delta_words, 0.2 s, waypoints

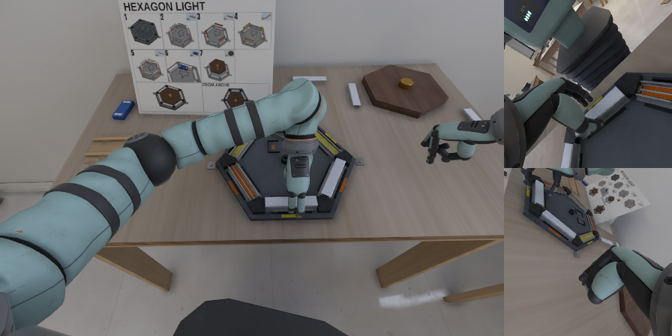R 363 396 303, 1 100 0, -72 1 70, 0, tips 18 37 67, 15 38 104, 5 37 62. L 72 456 245, 0 100 -1, -4 1 100, 37, tips 13 -15 104, 18 -64 105, 3 -64 105. Base. Head 12 46. Camera 495, -3 81 59, 100 3 0

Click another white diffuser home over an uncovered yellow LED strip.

R right 0 tipaway 0t501501500i500501501m500499500 L left 6 up 20 away 1 tipaway 0 open 1t500501500i500499500m500500500 B500500500
